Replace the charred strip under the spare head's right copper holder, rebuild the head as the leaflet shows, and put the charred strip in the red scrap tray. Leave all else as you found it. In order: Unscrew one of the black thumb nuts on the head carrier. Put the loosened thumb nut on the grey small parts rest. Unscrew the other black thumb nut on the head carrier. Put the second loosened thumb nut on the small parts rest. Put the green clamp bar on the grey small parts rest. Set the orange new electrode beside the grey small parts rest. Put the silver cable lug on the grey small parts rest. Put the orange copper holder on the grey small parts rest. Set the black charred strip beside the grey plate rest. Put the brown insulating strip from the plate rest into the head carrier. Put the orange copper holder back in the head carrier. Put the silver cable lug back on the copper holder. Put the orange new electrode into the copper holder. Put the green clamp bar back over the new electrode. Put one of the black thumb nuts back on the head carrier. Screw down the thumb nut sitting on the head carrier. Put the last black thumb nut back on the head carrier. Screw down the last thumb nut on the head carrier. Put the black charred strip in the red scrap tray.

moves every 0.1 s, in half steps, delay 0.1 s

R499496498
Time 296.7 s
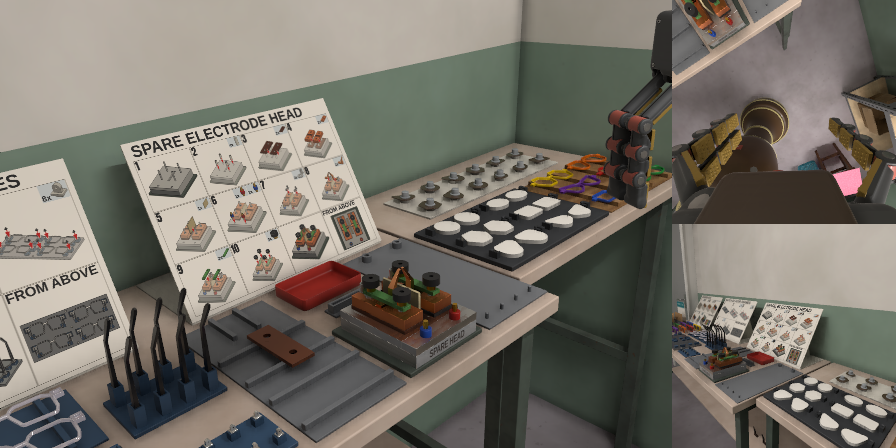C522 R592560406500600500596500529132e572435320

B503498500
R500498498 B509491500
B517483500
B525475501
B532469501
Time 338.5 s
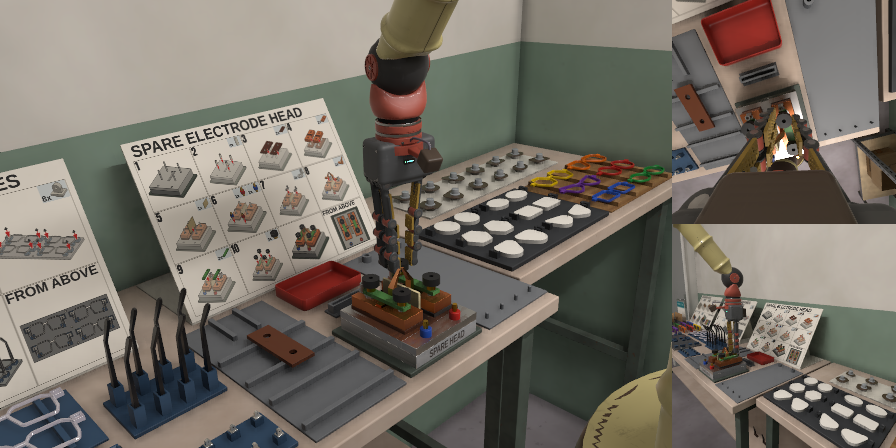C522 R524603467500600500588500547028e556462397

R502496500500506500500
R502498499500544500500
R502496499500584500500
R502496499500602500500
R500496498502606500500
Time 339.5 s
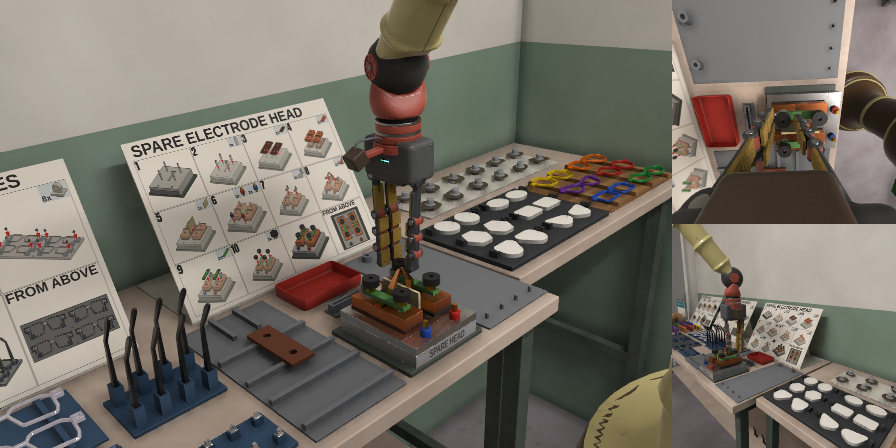C522 R524603467500600500560500420032e556462397

R502496499500608500500
R502496499502606500500
R502496499502606500500
R502496499500606500500
R502496499500600500483
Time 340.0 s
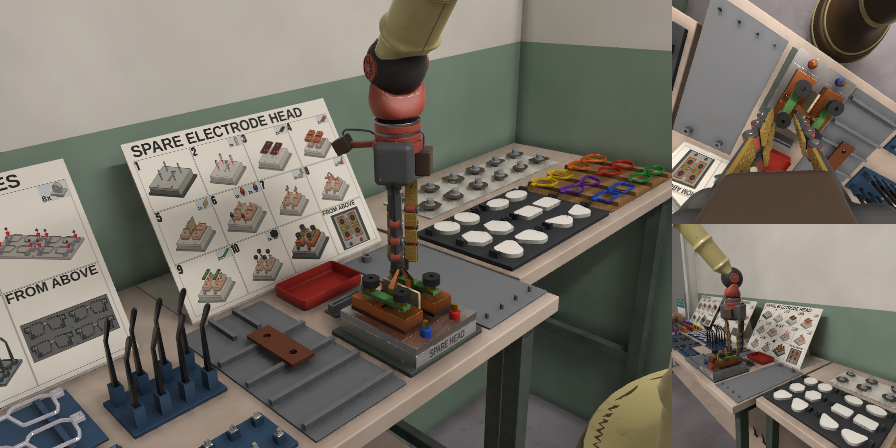C522 R523603467500600500464500407032e556462396

R502498499500570500500
R502498499500534500500
R502496499500512500500
hold
hold
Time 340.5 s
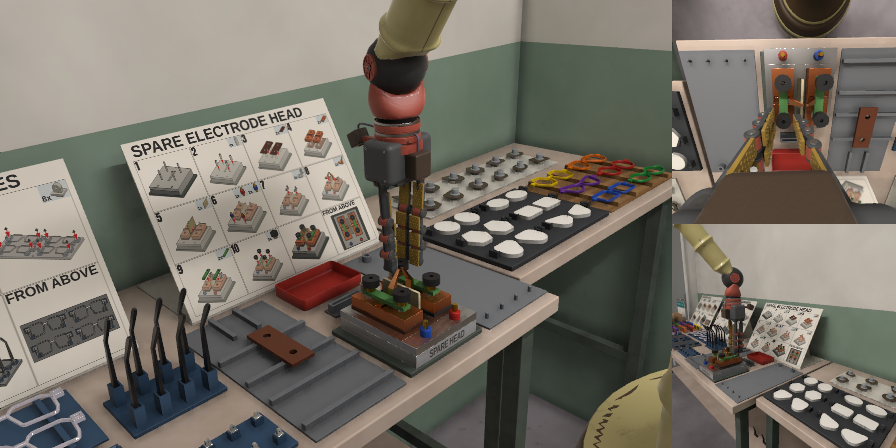C522 R523603467500600500428500431026e556463397

hold
hold
hold
R502496499500454500500
R502496499500410500500
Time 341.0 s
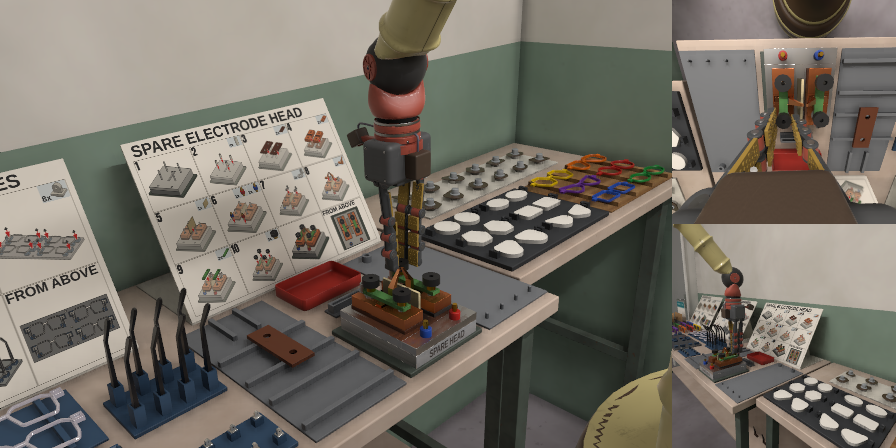C522 R523603467500600500431500428023e556463397

R502496499500392502500
R502496499500392502500
R502496499500392502500
R502496499500390500500
R502496499500390500500
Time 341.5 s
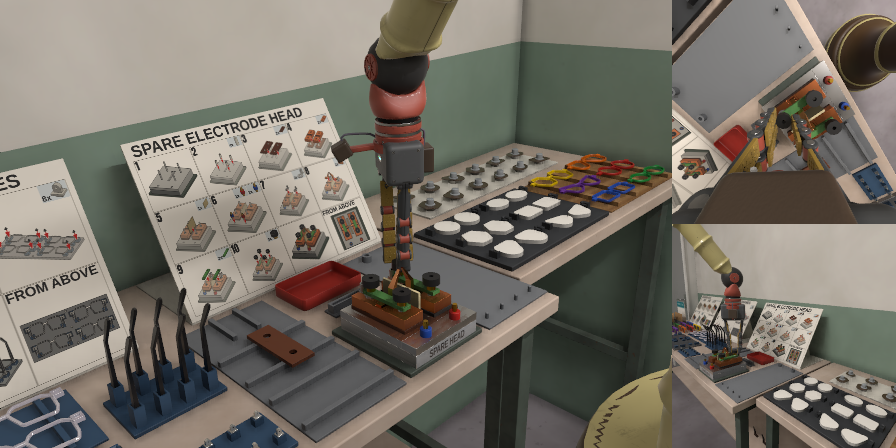C522 R524603467500600500523500403023e556462397

R503496497500390500500
R503496497500390502500
R503496497498390500500
R503496497498392500500
R503496497498392500500
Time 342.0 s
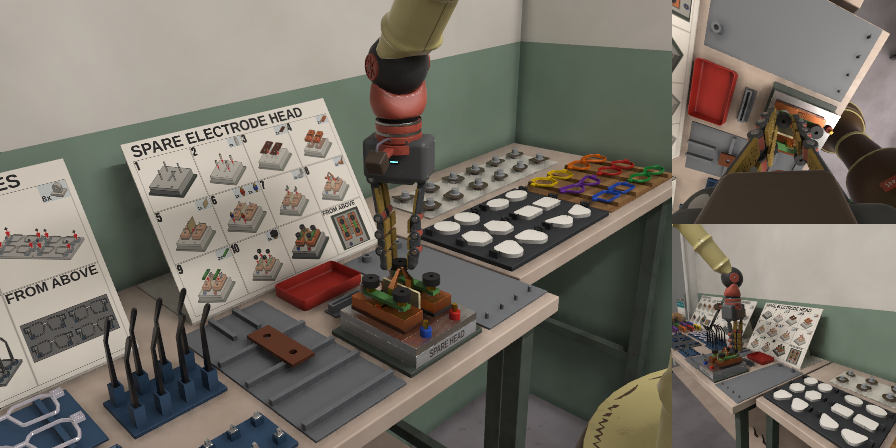C522 R524603467500600501595500470023e556462396

R503492497498390500490
R503490497500398500500
R503492497500436500500
hold
hold
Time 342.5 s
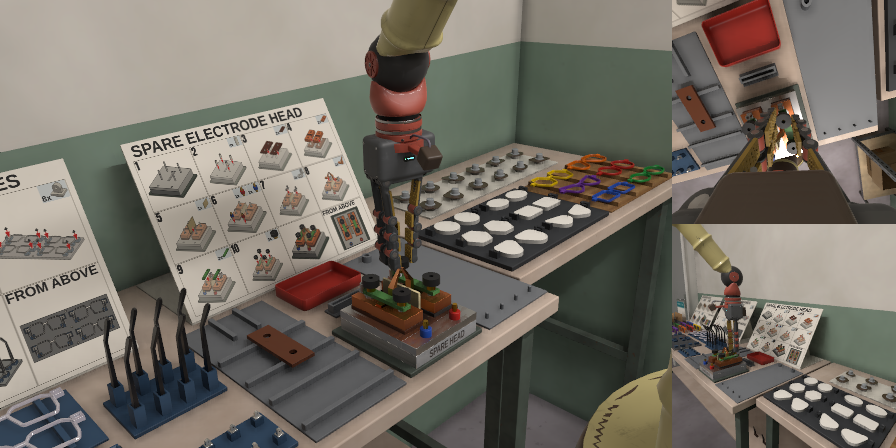C522 R524602467500600501588500547023e556462396

hold
hold
hold
hold
hold
R502486499
